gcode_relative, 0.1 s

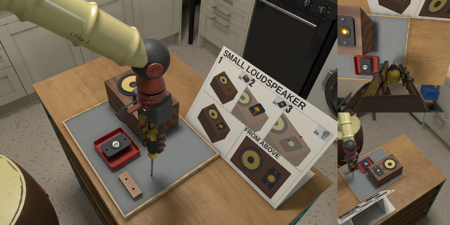R 454 -279 172, -1 0 -100, -13 -99 0, 31. Camera 120 -608 803, 52 43 -74, 64 -77 0

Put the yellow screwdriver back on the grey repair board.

G91 G1 X16.4 Y-2.3 Z-6.3 A0.0 B0.0 C0.0 S21.3
